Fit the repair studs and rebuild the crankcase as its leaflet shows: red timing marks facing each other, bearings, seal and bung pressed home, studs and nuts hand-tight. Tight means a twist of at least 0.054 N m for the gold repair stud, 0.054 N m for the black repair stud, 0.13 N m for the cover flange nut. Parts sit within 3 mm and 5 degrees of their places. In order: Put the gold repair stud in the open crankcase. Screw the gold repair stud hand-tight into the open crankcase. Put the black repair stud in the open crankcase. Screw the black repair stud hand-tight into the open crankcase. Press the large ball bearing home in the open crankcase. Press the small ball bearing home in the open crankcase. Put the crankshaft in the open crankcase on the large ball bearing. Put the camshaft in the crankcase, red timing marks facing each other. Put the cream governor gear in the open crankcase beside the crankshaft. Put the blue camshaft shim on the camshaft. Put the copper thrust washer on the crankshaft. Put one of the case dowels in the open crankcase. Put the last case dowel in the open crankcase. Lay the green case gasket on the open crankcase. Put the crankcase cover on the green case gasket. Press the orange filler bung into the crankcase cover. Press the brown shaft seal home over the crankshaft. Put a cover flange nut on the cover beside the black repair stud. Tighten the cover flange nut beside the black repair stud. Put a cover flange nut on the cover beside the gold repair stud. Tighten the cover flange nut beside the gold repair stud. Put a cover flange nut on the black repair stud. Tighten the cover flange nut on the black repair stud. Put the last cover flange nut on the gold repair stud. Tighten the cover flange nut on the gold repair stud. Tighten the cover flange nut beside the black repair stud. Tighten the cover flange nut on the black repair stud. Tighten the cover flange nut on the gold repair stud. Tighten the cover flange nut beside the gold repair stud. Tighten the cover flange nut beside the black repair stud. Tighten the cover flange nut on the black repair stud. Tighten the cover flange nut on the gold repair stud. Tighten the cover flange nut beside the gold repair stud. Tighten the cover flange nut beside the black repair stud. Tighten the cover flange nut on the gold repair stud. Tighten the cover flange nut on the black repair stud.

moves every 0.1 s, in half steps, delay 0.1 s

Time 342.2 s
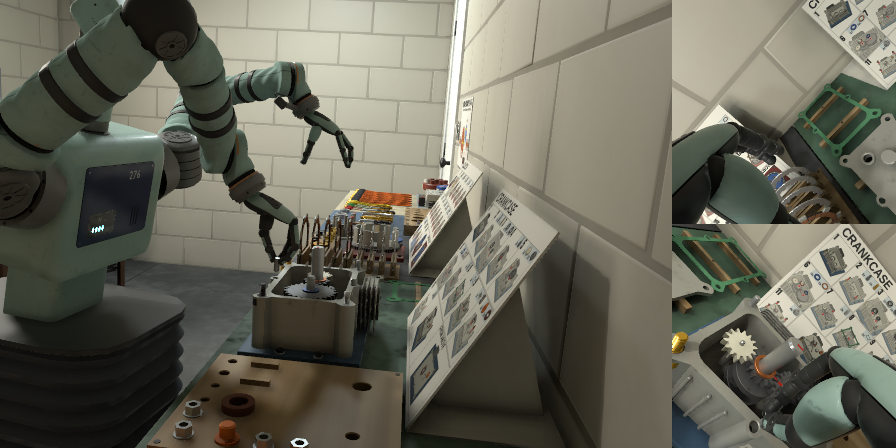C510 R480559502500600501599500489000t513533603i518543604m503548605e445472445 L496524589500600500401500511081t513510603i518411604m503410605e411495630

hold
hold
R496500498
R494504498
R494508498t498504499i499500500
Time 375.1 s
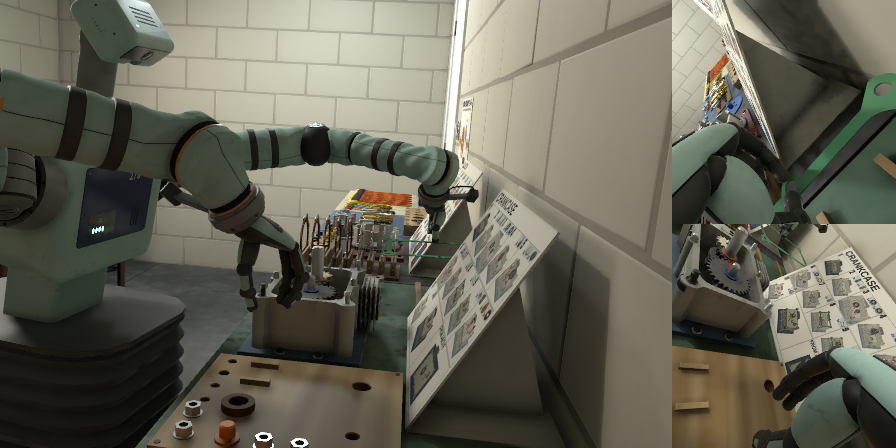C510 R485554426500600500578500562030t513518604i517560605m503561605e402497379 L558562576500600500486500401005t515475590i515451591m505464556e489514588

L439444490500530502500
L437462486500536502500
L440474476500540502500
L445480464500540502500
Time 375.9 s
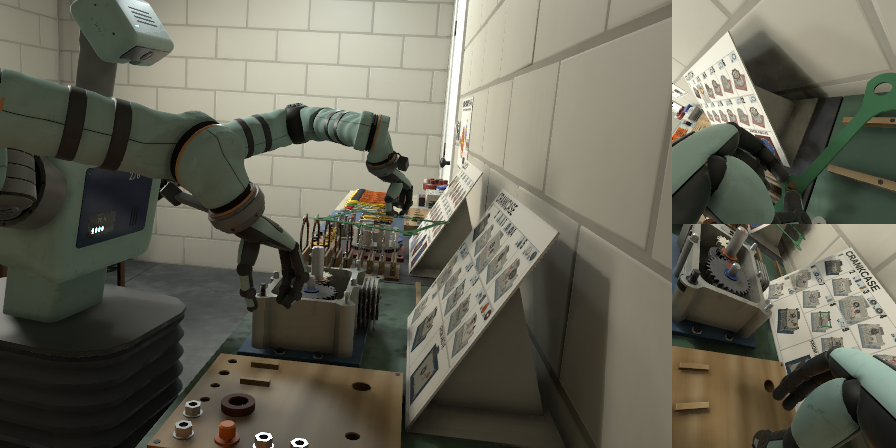C510 R485554426500600500578500562030t513518604i517560605m503561605e403497379 L536549560501600500436500423005t515475590i515451591m505464556e477504605

L468496412500540502500
L468496412498540502500
L468496416498540500500
L468496418498540500500
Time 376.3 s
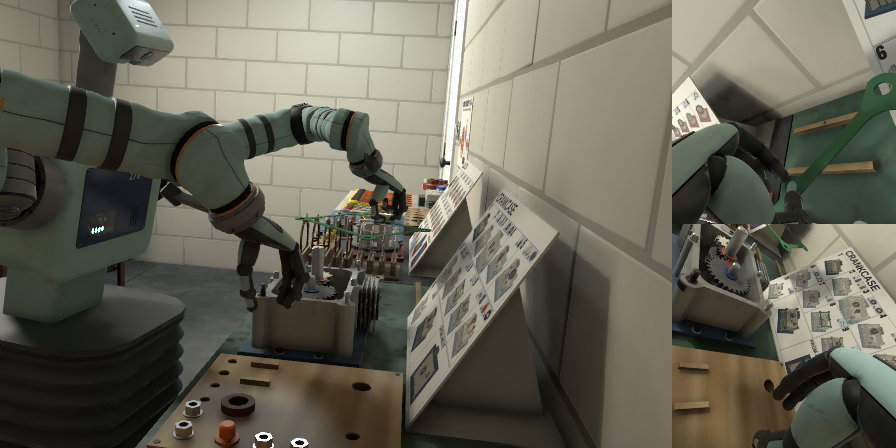C510 R485554426500600500578500562030t513518604i517560605m503561605e403497379 L529549541500600501416500446005t515475590i515451591m505464556e481504599

L470496418500540502500
L470498416500540502500
L468498416498540500500
L466498418498540500500
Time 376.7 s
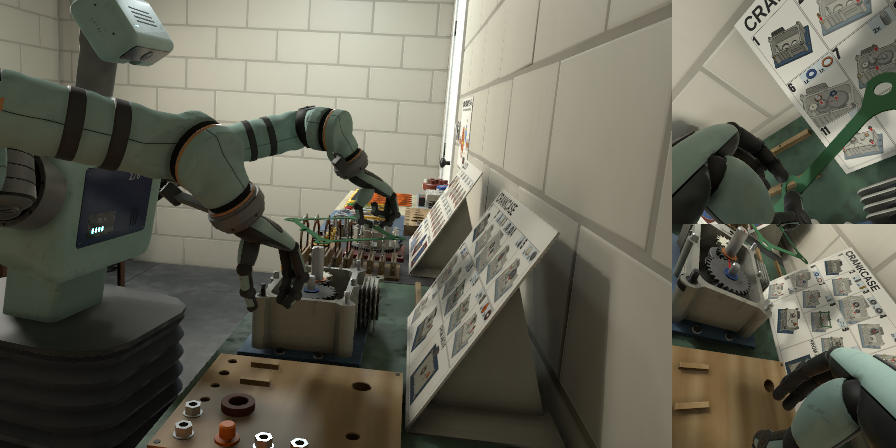C510 R485554426500600500578500562030t513518604i517560605m503561605e403497379 L522549522500600501403500475005t515475590i515451591m505464556e485505591

L468498420498540500500
L471498422498538500500
L473512430498534500500
L480526441498526500500
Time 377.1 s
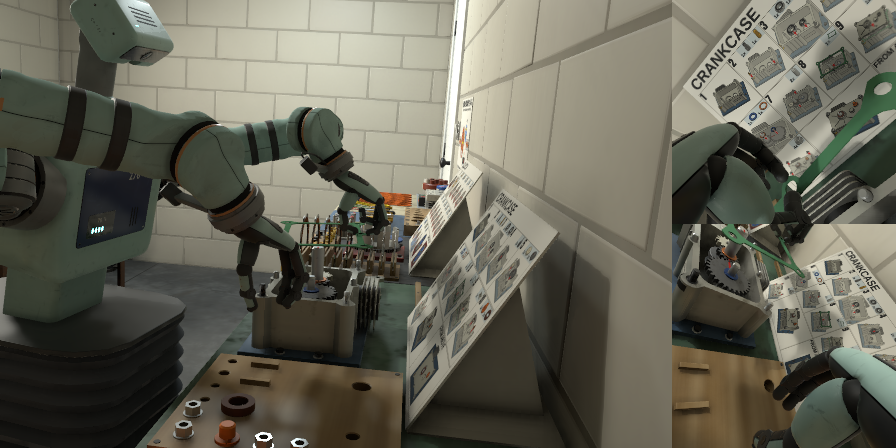C510 R485554426500600500578500562030t513518604i517560605m503561605e403497379 L515549504500600501400500504005t515475590i515451591m505464556e490507581

L490538469500514500500
R498496502 L497540490498506500500
L498532500498502500500
L498520504
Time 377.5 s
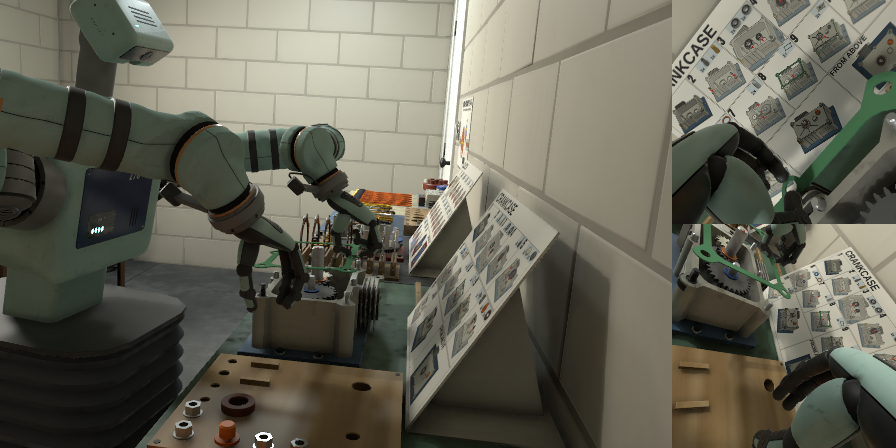C510 R485554426500600500578500562030t513518604i517560605m503561605e403497379 L514558497500600501401500514005t515475590i515451591m505464556e492514576

L498508502
hold
L498498502
hold
hold
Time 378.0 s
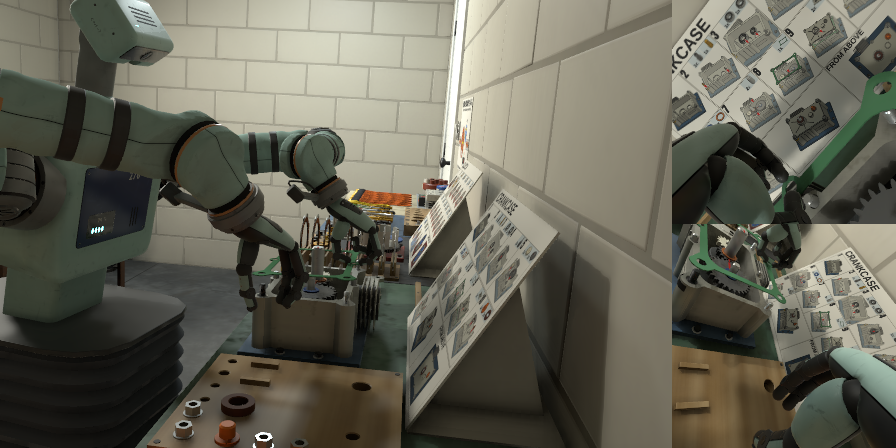C510 R485554426500600500578500562030t513518604i517560605m503561605e402497379 L514560497500600501401500514005t515475590i515451591m505464556e493516576

hold
L500498502
hold
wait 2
L498504504502500502500
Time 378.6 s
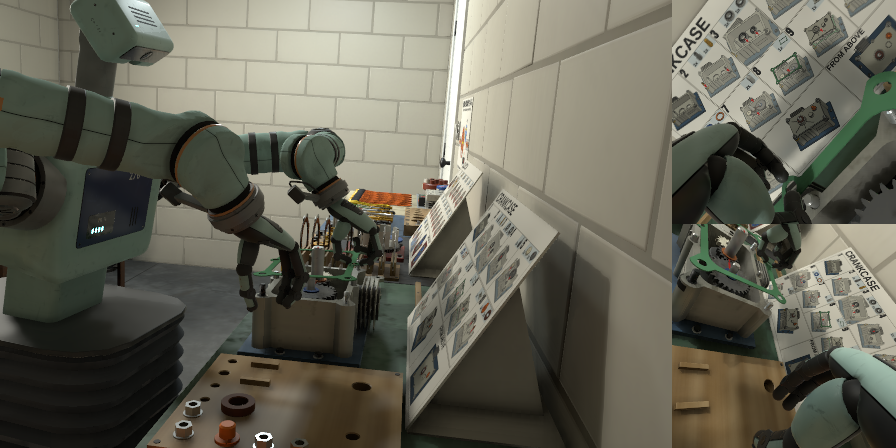C510 R485554426500600500578500562030t513518604i517560605m503561605e403497379 L514560497500600501401500514005t515475590i515451591m505464556e493516576

L498510506502500504500
L498510506502502506500
L500506506502502504500e502518498
L500502504502500502500e502512498
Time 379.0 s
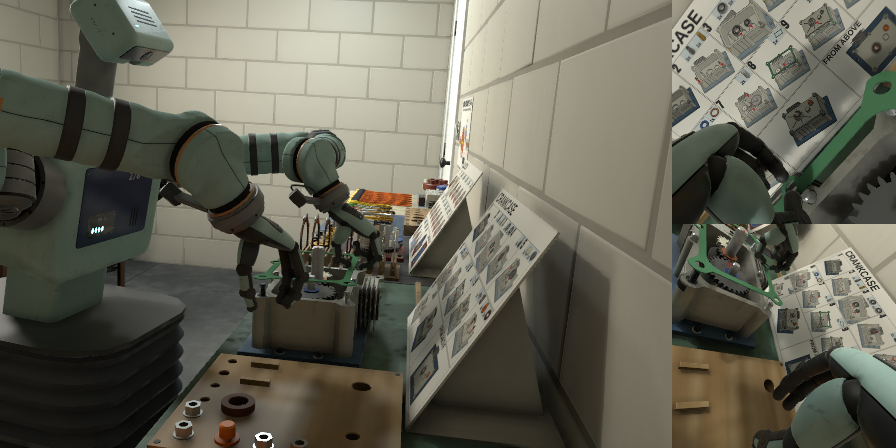C510 R485554426500600500578500562030t513518604i517560605m503561605e403497379 L514562498497600502401497515005t515475590i515451591m505464556e493517576

hold
hold
hold
L498498502
L498502502
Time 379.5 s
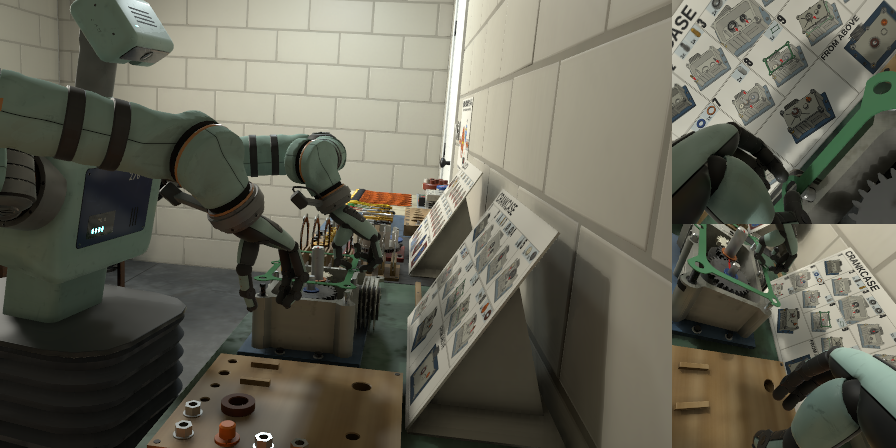C510 R485554426500600500578500562030t513518604i517560605m503561605e402497379 L514563499496600503401496514005t515475590i515451591m505464556e493518576

L498506502500500498500
L498508502
L498506500
L498506500
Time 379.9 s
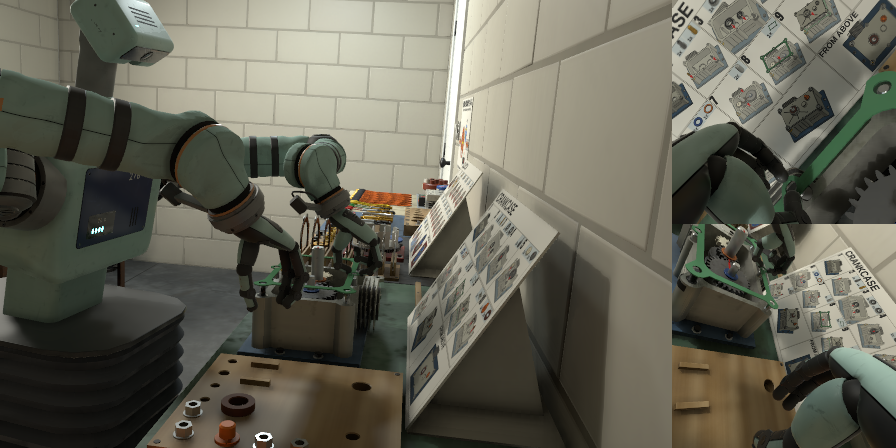C510 R485554426500600500578500562030t513518604i517560605m503561605e403497379 L514565499497600504401496515005t515475590i515451591m505464556e493519576

L498506502
L496506502
L496508502
L498508502
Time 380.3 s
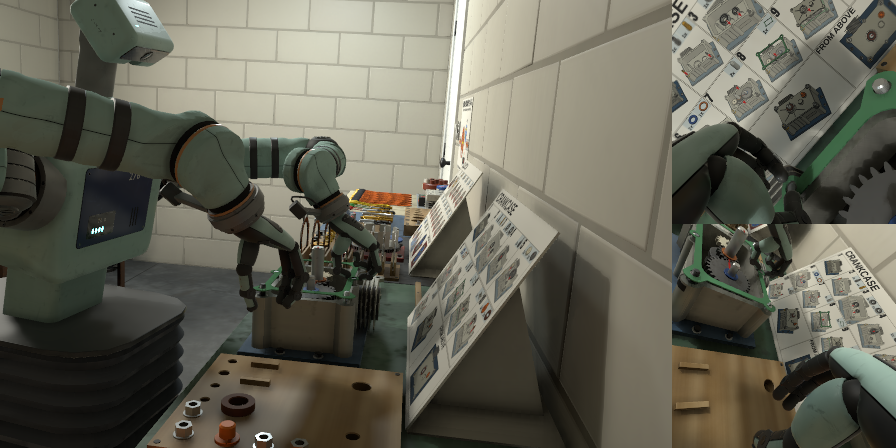C510 R485554426500600500578500562030t513518604i517560605m503561605e403497379 L514567498497600503401496514005t515475590i515451591m505464556e493521576

L498506502
L496506502
L496504502
hold
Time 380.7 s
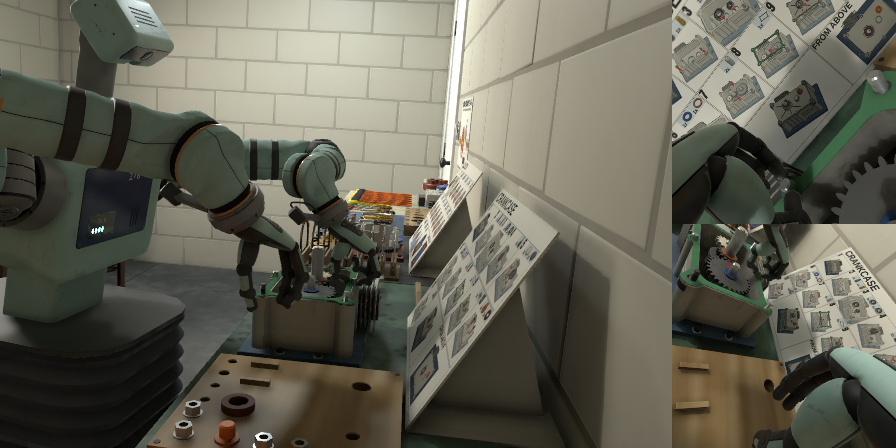C510 R485554426500600500578500562030t513518604i517560605m503561605e402497379 L514569499497600503401497514005t515475590i515451591m505464556e493522576

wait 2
Lt499499499i500502499m500499500
Lt499503500i499496500m500500503
Lt499506501i499490501m500500505
Lt499508501i499488501m500500505
Li499490501m500500504
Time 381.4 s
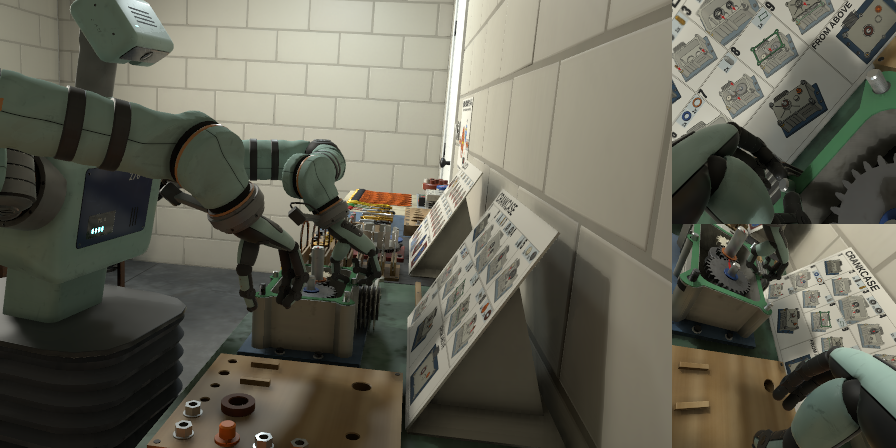C510 R485554426500600500578500562030t513518604i517560605m503561605e403497379 L514569499497600503401496514008t515477590i515448591m505464558e493522576

Li499496500
hold
hold
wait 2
L498492502
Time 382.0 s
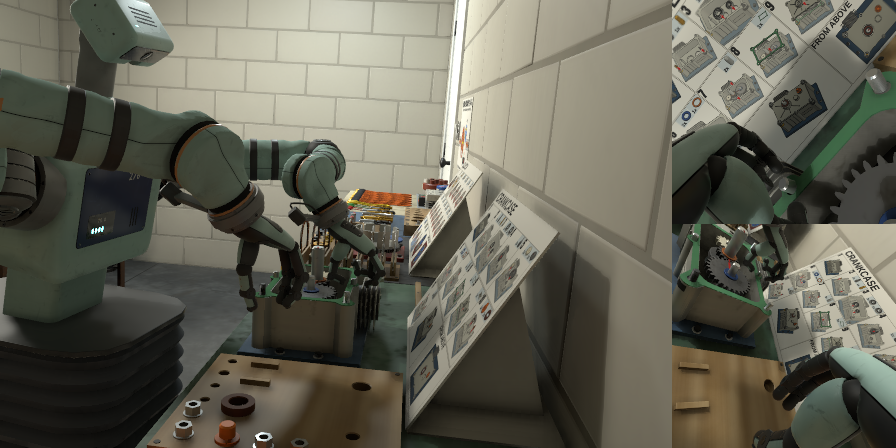C510 R485554426500600500578500562030t513518604i517560605m503561605e402497379 L514569499497600503401496515019t514483591i514439592m505464562e493522576

L498484502
L498476502
L498468502
L498468502
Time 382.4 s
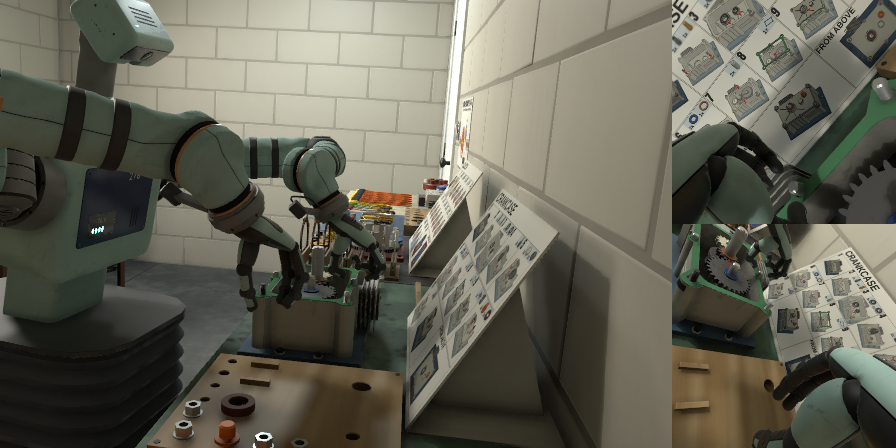C510 R485554426500600500578500562030t513518604i517560605m503561605e402497379 L514566499497600503401496514019t514483591i514439592m505464562e493520576

L500476502
L500486502
hold
L498496502
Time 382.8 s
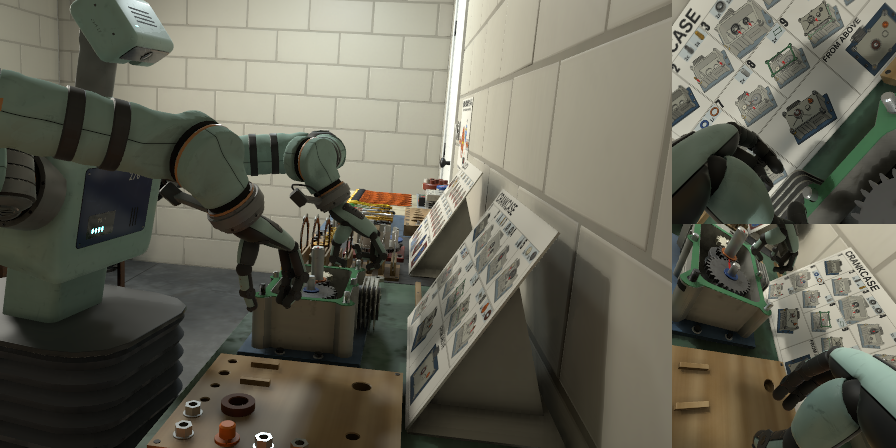C510 R485554426500600500578500562030t513518604i517560605m503561605e403497379 L514562499497600503401496515019t514483591i514439592m505464562e493517576

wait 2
Lt500500501i500499502m500500501
Lt500504506i500493508m499499510
Lt500514513i501483513m499492527
Lt499523512i504477511m499468540
Lt500523506i505482505m501449532
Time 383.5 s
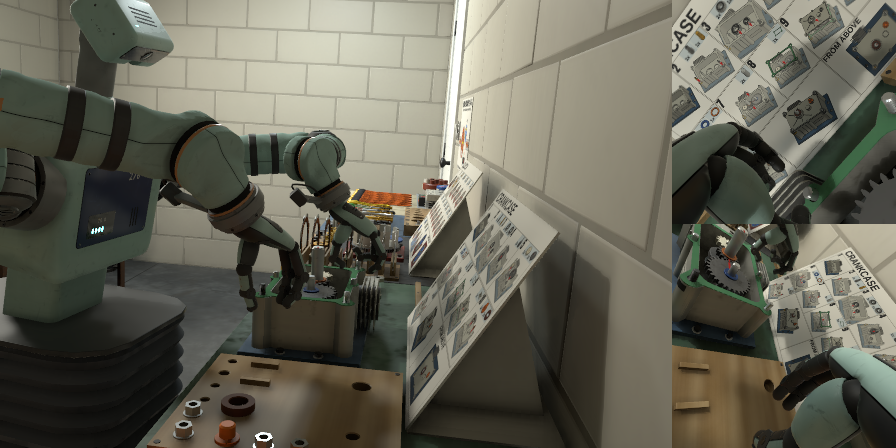C510 R485554426500600500578500562030t513518604i517560605m503561605e403497379 L514562499497600503401496515027t514487597i513431600m504464573e493517576

Lt499515501i504490500m501460517
Lt499507499i504496499m501474502
Lt499503499m500489499
hold
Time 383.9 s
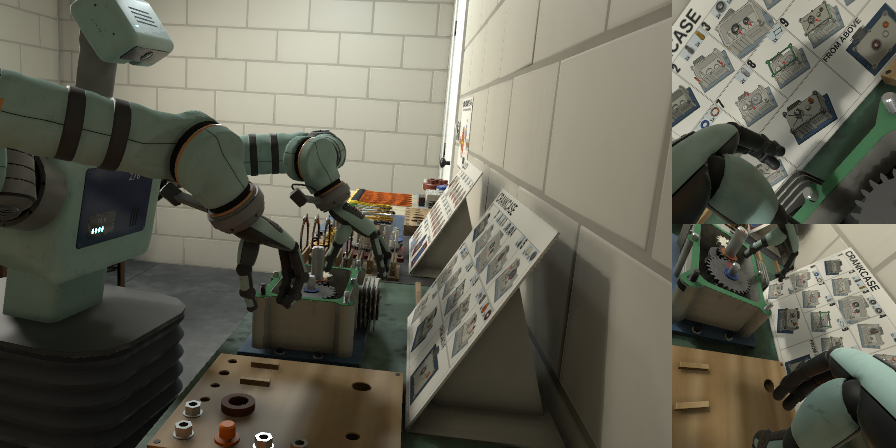C510 R485554426500600500578500562030t513518604i517560605m503561605e403497379 L514562499497600503401496515081t513509604i519412605m505417606e493517576

hold
Lt500501500
hold
hold
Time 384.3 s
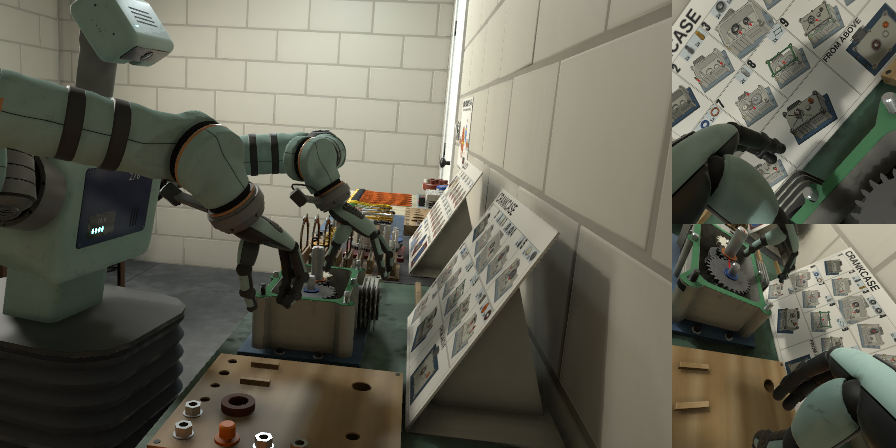C510 R485554426500600500578500562030t513518604i517560605m503561605e403497379 L514562499497600503401496515081t513511603i520411604m505411605e493517576

hold
Le502526496
Le504560494
L498498500e503578488
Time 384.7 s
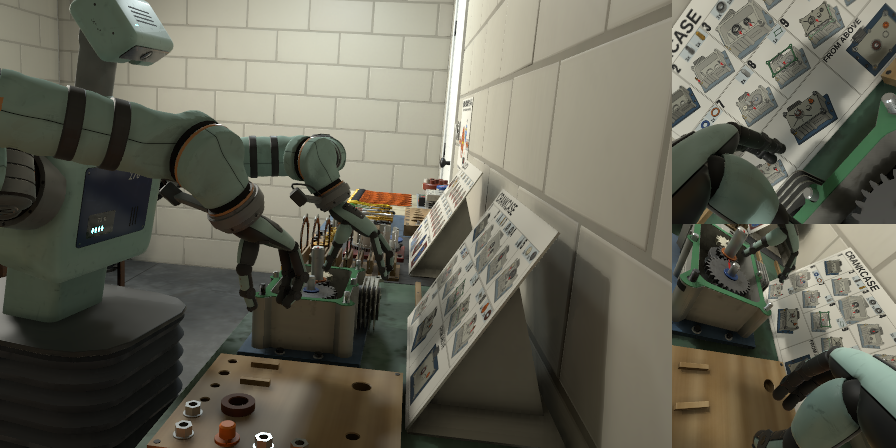C510 R485554426500600500578500562030t513518604i517560605m503561605e403497379 L514561499497600503401496515081t513511603i520411604m505411605e493519576

Le501584484
Le497584478
L496492502t500496501i500504501m500506500e495562480
L496478502t500495501i500505501e499512490
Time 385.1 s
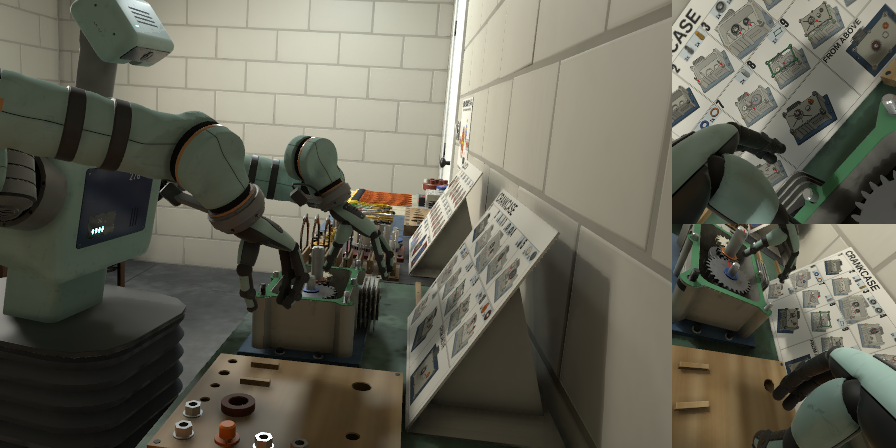C510 R485554426500600500578500562030t513518604i517560605m503561605e403497379 L514562499496600503401496515081t513511603i520411604m505411605e493536573

L495458508t500496501i500505501m500506500e504470500
L491430519t500493500i500506500m500505500e505444510
L487420539t500497501i500501501m500502501e498434532
L479436570500498498500t500493501i499502500m500503500e486444565
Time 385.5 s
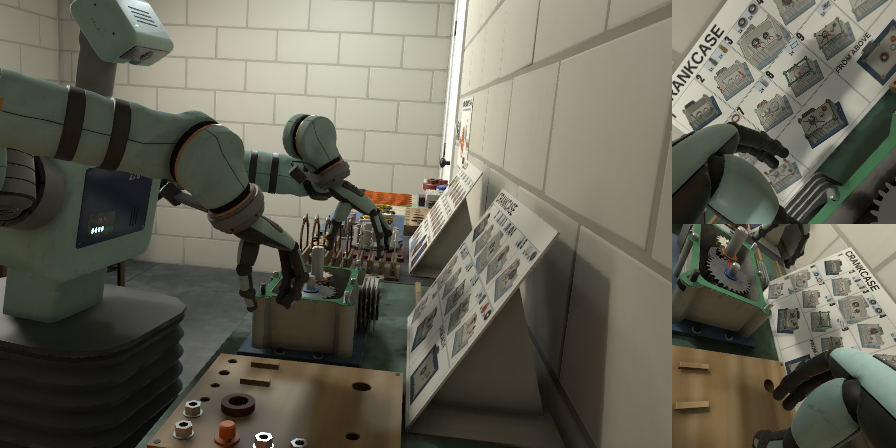C510 R485554426500600500578500562030t513518604i517560605m503561605e402497379 L513550501497600503401497515073t513504604i520418606m505418605e493532574

L470458594t500499500i500501500m501501500e474468590
L467480606498498500500t500496500m500503500e463492601
L468496612t500493500i500503500m500504500e449504606
L470502616500498500500t500501499i500499499m500500501e433508611
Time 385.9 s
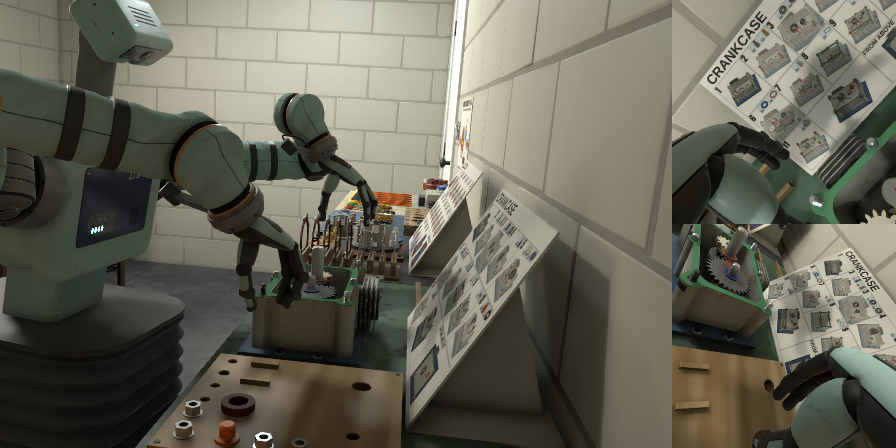C510 R485554426500600500578500562030t513518604i517560605m503561605e403497379 L507543522499600501401499513067t513500605i520419606m505421605e488523592

L468502616500498500500i500501499m500499500e417508610
L464500617500498500500e401506607
L465504611500496500500t500502500e389502600
L469516598e393514577
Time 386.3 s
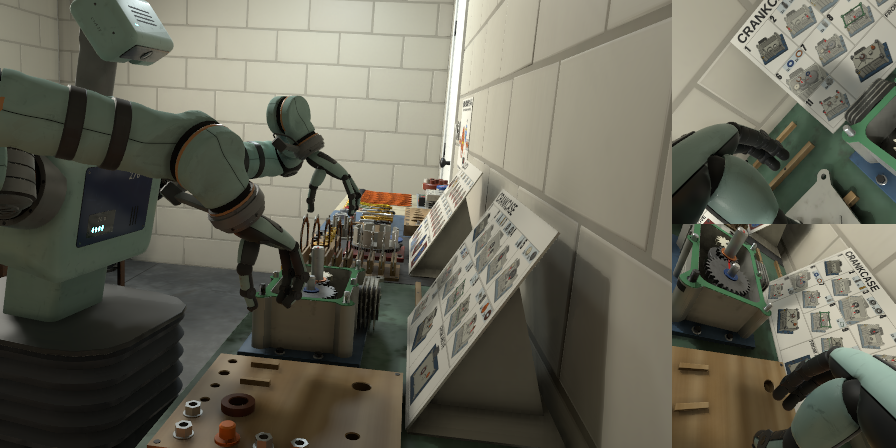C510 R485554426500600500578500562030t513518604i517560605m503561605e403497379 L500544547500600500401500512068t513501604i520421605m505421605e469525617

L474528582e415550552
L482546561502500500500e438582530
L489564545500498500500e438562524
L494568526e426448531
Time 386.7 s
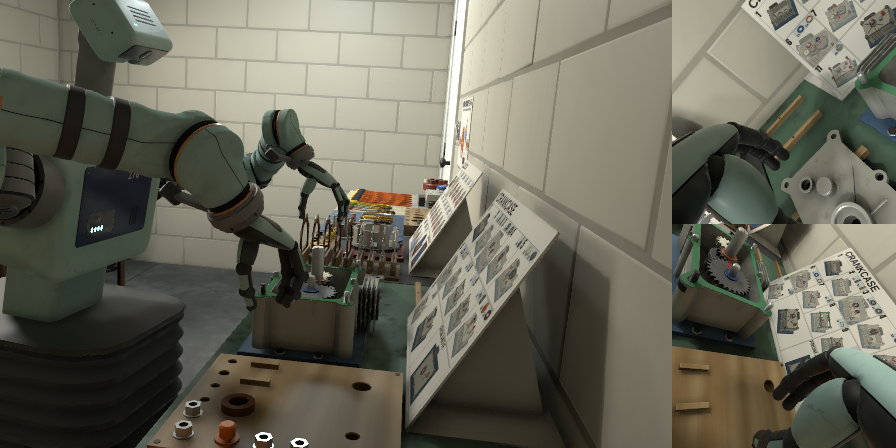C510 R485554426500600500578500562030t513518604i517560605m503561605e403497379 L496552563500600499401500512068t513501604i520421605m505421605e450536630

L495562510502498500500e438374526
L494558500e470382504
L496556496e495418490
L500542496500502500500e507456489
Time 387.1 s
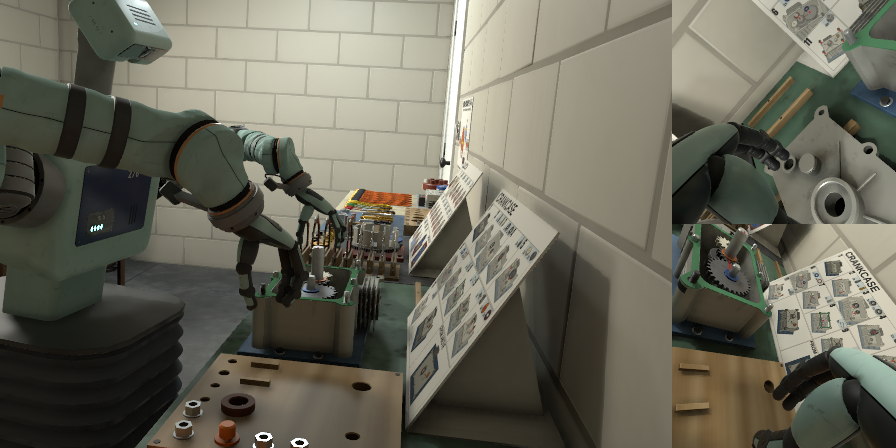C510 R485554426500600500578500562030t513518604i517560605m503561605e403496379 L495567565500600500401500510068t513501604i520421605m505420605e438520635

L500526500e507482491
L498510502e504490496
Le502498498
hold
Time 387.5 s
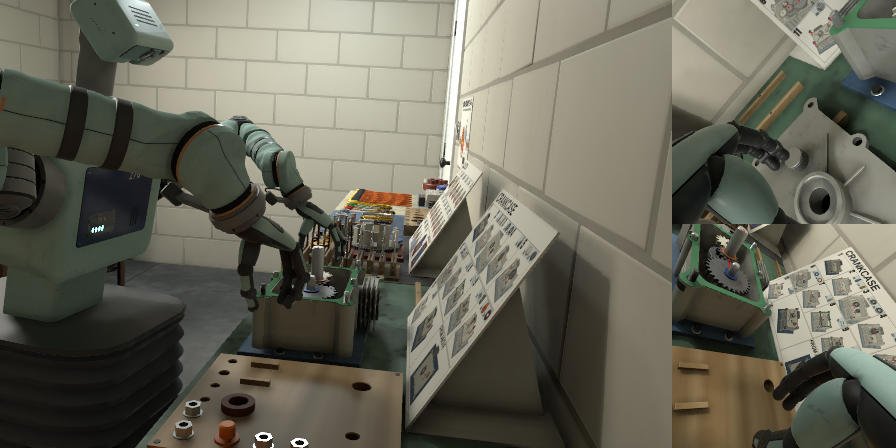C510 R485554426500600500578500562030t513518604i517560605m503561605e403497379 L496572565500600500401500511068t513501604i520421605m505420605e438514634

hold
hold
hold
L500498500
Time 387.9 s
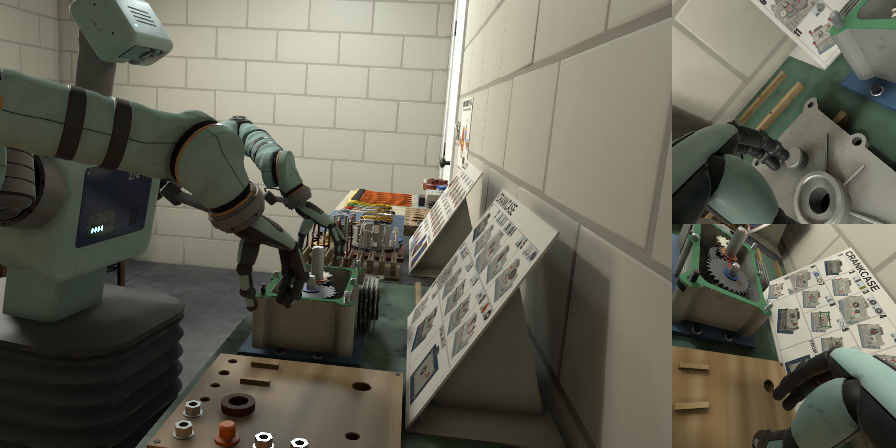C510 R485554426500600500578500562030t513518604i517560605m503561605e403497379 L496572565500600500401500511068t513501604i520421605m505420605e438514634

hold
L498496500
hold
hold
L496510500
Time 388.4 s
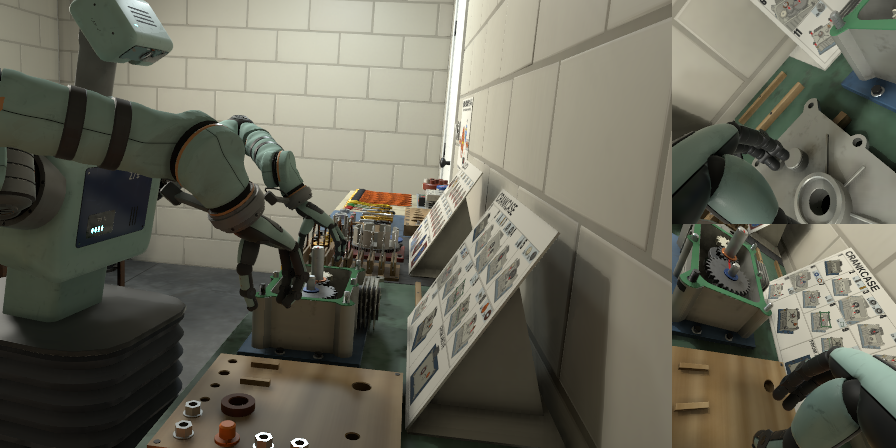C510 R485554426500600500578500562030t513518604i517560605m503561605e403497379 L496572565500600500401500511068t513501604i520421605m505420605e439513633

L496524500
L498532500
L498536500500498500500
L498528500
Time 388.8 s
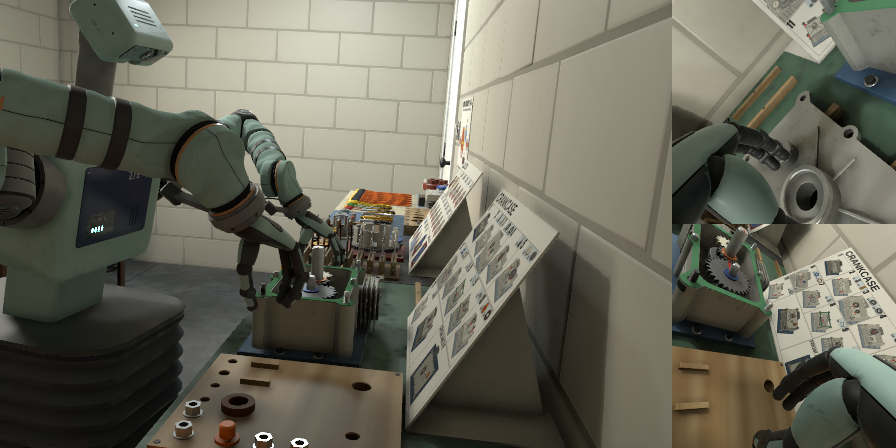C510 R485554426500600500578500562030t513518604i517560605m503561605e403497379 L496578565500600500401500511068t513501604i520421605m505420605e441510632

L496516498500500500500
L496506500
hold
hold
